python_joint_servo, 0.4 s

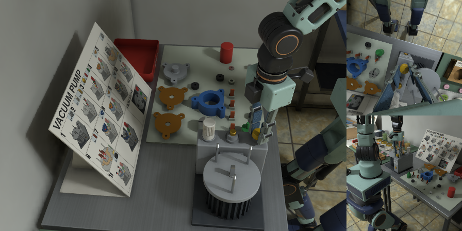R joints -32 5 -23 131 3 44 167, 357 58 174, 0 0 -100, -35 94 0, 26. Torso joints 351. Base. Camera 602 641 873, -4 -68 -73, -100 9 -2
arm.servo_j([-0.567, 0.095, -0.409, 2.287, 0.056, 0.770, 2.906])
arm.gripper.move(0.026)
torso.move(0.351)
base.move(0.000, 0.000, 0.000)

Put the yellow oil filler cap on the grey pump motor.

arm.servo_j([-0.568, 0.095, -0.409, 2.285, 0.056, 0.774, 2.916])
arm.gripper.move(0.041)
